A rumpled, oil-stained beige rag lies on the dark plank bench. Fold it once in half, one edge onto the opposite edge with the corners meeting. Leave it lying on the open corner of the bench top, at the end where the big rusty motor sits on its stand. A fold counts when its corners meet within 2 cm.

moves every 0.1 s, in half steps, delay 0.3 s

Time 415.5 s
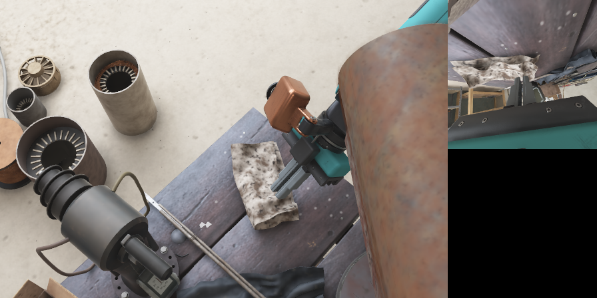C564 R500727337439569461551496414005

hold
hold
R501496503
hold
hold
R501496503
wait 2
R501502498499506502500
R503510495499510502500
R502522492499514502500
R502528492499514502500
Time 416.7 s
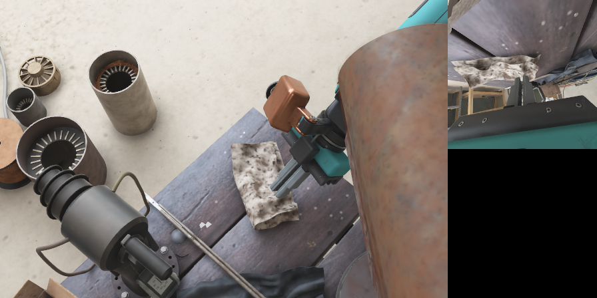C564 R500727338438569461550496414005

R502530497
R504530498
R502520501
R502510501
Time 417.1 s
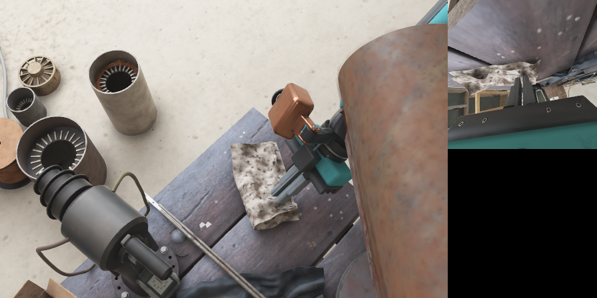C564 R500732336435568466544496410005

hold
hold
hold
hold
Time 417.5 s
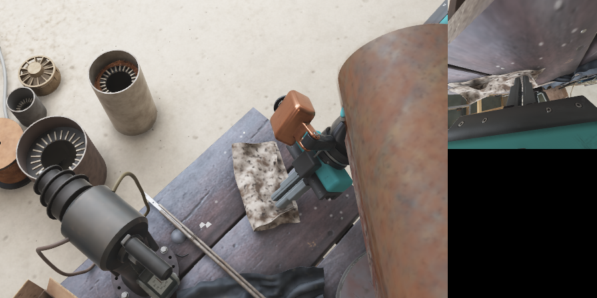C564 R500735336435568466543496410005

hold
R501498503
R501500503501500498508
R504500498
R507498492500500500509
R509498489
R509498489500500500509
R507498488
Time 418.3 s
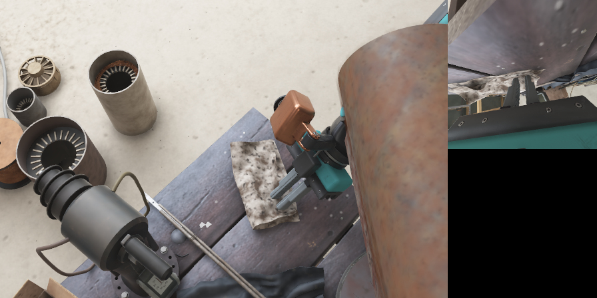C564 R500735336435568466543497410021

R506500490
hold
hold
hold
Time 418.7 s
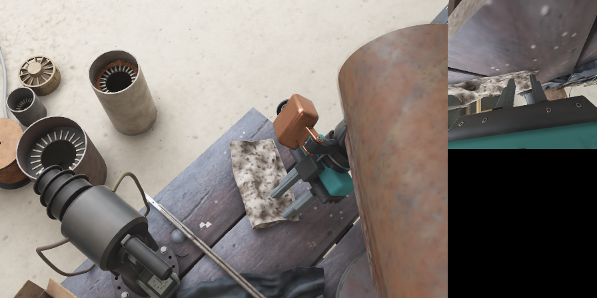C564 R502735334435568466543497410031

R503500499498502499503
R504500498
hold
R504500498502500501500
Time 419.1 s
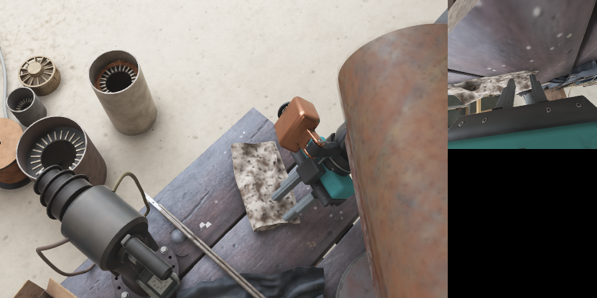C564 R502735333435568466543497410031

R504498498
R504500498504500500500
R503500499504500500500
hold
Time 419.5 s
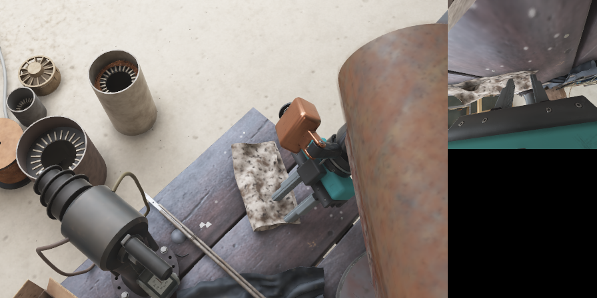C564 R502735333434568467543497410034

R503498499502500501495
R502498501
R501498503500500500493
hold
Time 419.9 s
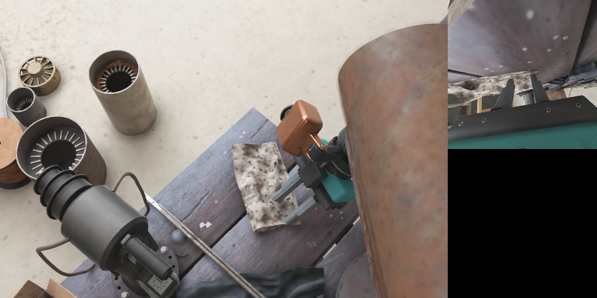C564 R502735333434568469543500410034

R500498504500500500494
R500498504
R499498506500500500497
hold
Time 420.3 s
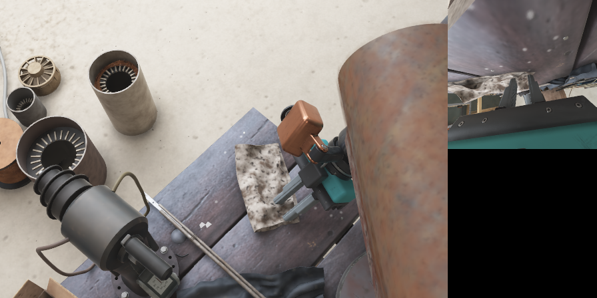C564 R502735333434568469543500410018

hold
hold
R502494501500500500506
R501488503
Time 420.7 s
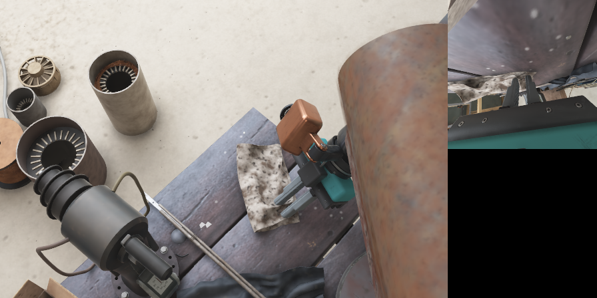C564 R502735333434568469543500410015

R501472505500498500500
R503458511500494500500
R505452519500488500500
R505458526501482498500
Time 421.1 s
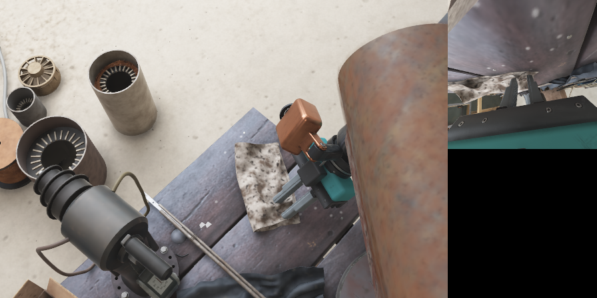C564 R502735333434568469543500410021

R504468528501480498500
R505474524499482497500
R505484515499488497500
hold
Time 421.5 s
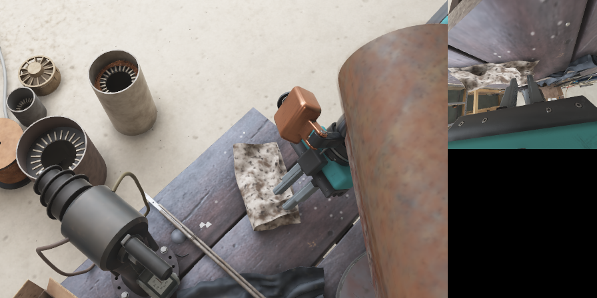C564 R502728336437569464549500413021

hold
hold
hold
R496502500497506501486
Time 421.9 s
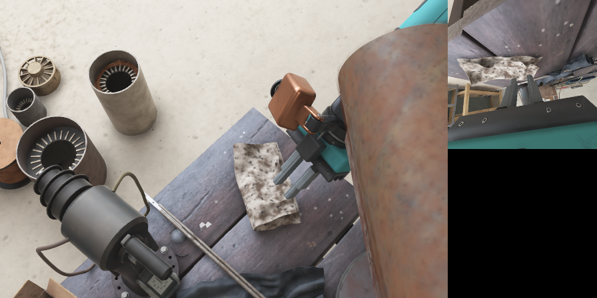C564 R503726339440570460555499417021

R491510495497514501500
R489522491495520501500
R490530489495524501500
R492536493495520501500
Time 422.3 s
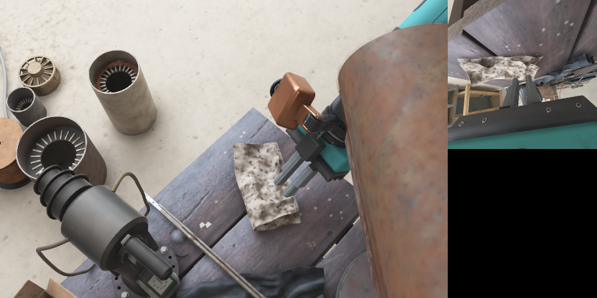C564 R502727338439569461553499415004

R499536495497516501500
R501524498
R503512499
hold
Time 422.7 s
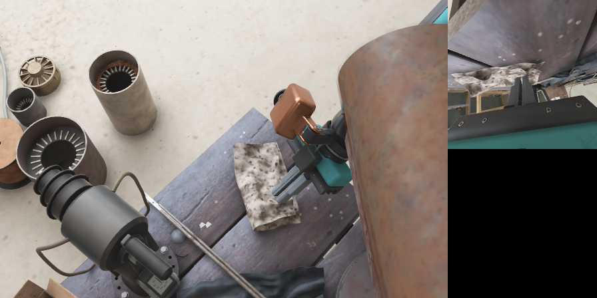C564 R500733337435568467542496409004

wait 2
R501498503
R500500504500502500500
R502500501500502500512
R504498493
R508500486501500498514
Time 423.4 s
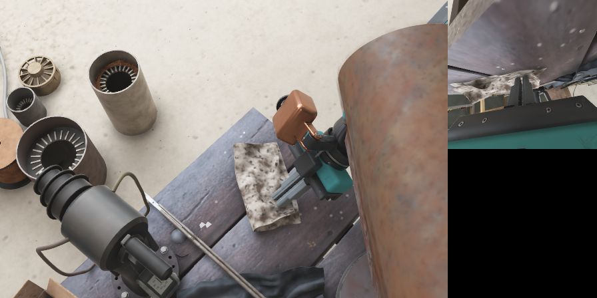C564 R501735337434568468540496409004

R510500483
R509500485500500500512
R509498485
R507500488
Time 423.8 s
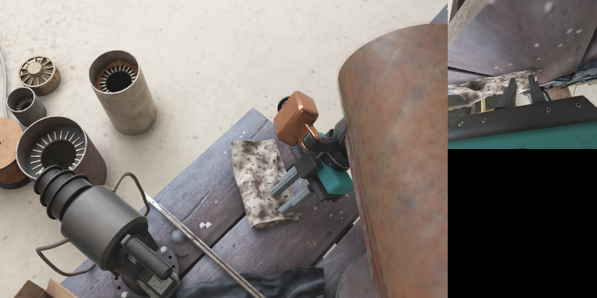C564 R501735335434568469540497408028

hold
hold
hold
hold
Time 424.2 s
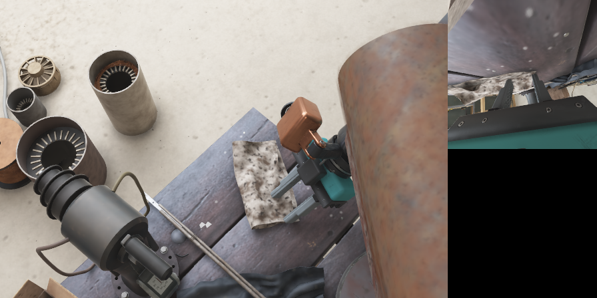C564 R502735333433568469540497408040

R503502499503500499500
R504504498504500500500
R504502498
R503502499503500499494
hold
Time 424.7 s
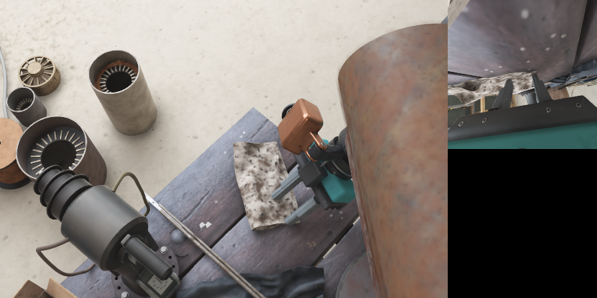C564 R502735333433568470540498408040

R501500503501500498493
hold
R500500504500500500493
R500500507
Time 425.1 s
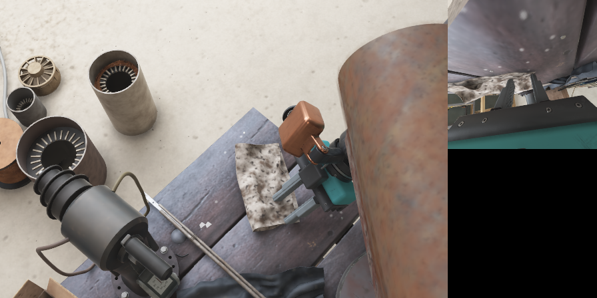C564 R502735333433569471540500408027

R500500507500500500493
R500500507
R500500504500500500495
R499500506
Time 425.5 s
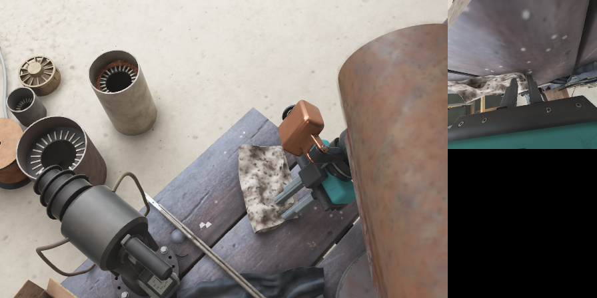C564 R502735333433568471540500408014

R499500506500500500497
hold
R502496501500500500505
hold
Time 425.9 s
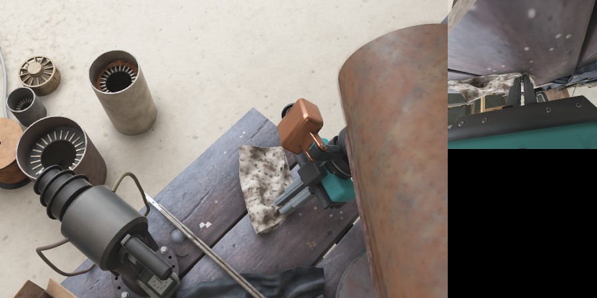C564 R502735334433568471540500408004

hold
hold
hold
R502496501500500500507
hold
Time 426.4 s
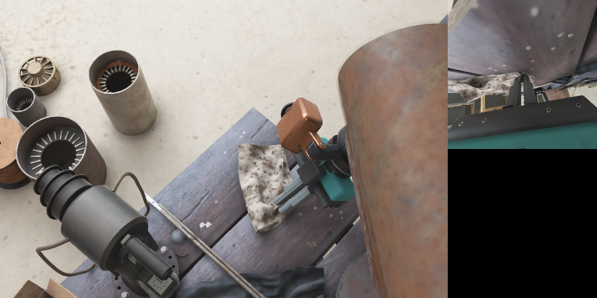C564 R502735334433568471540500408007

R501498503500500500509
R502498501
R503498499500500500508
R504500498
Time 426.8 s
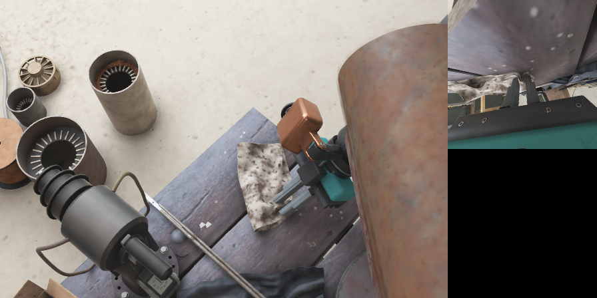C564 R502735334433568471540500408023

R505498496500500500507
R505498496
R505500496
hold
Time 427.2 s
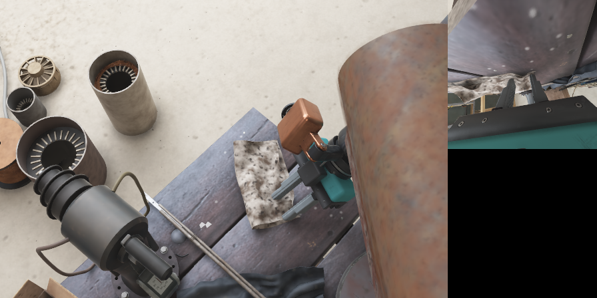C564 R502735334433568471540500408038

hold
hold
R501478503
R501462505500496500503
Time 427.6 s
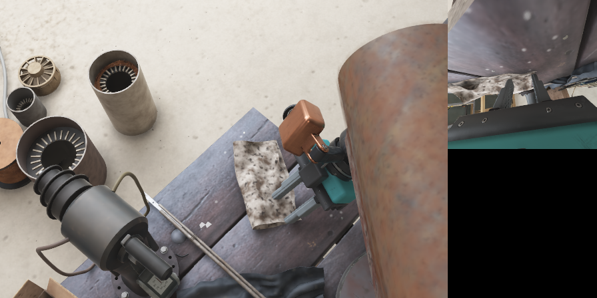C564 R502735333433568471540500408038

R503452514500488500500
R505456524501480498500
R504466528501474498500
R504472528499474497504
R505474524498478499500
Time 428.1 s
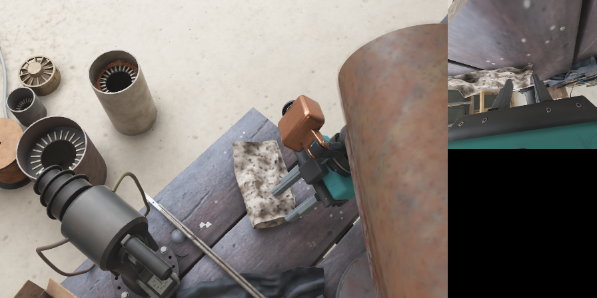C564 R502730334434568469543500410041

R506480517500482500500
R505486512500488500500
hold
hold
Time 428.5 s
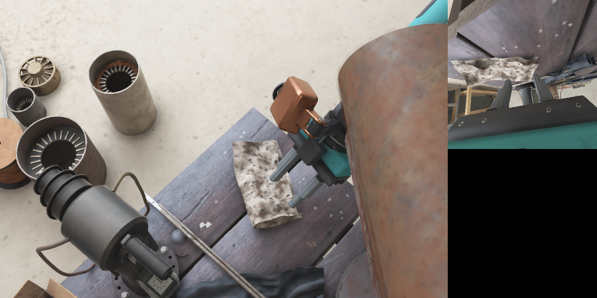C564 R503726338440569460555500417045

R502496501
hold
hold
R511482521500496500511
